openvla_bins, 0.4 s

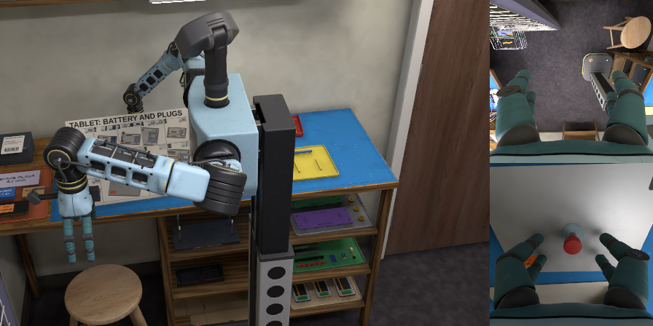R -409 -73 2386, 0 81 59, 99 -9 13, 79, tips 19 -47 131, 19 48 131, -19 47 131, -19 -49 131. L -342 153 1296, 0 81 59, -16 -58 80, 112, tips 19 66 131, 19 -66 131, -19 -66 131, -19 66 131. Base. Camera 2227, 1 -81 -59

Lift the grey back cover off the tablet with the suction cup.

128 128 128 128 128 128 142 128 134 128 128 123 128 128 122 128 128 133 128 128 128 128 128 128 128 255 128 128 128 128 128 128 128 128 128 128 128 128 128 128 128
